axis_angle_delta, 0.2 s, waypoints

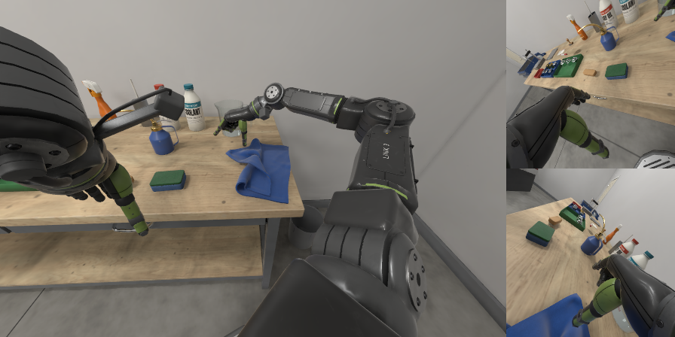R 529 -422 83, 26 18 -95, 79 52 31, 71, tips 15 -12 123, 15 104 124, 6 44 75, -10 40 69, -21 38 62. L 357 -55 165, 0 0 -100, -100 0 0, 96, tips 15 12 123, 21 -106 124, 4 -106 125, -13 -107 122, -28 -104 102. Head -47 39. Camera 80 -66 394, 53 -57 -63, -73 -68 0

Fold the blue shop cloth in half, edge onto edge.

right position: 0.0 0.0 0.0; gripper: 7.1; thumb: 0.0 0.0 0.0; index: 0.0 0.2 -0.1; middle: 0.0 0.0 0.1; ring: 0.0 0.0 -0.3; little: 0.0 0.0 -0.2
left position: 0.0 0.0 0.0; rotation: -0.72 -0.69 0.00 0.1
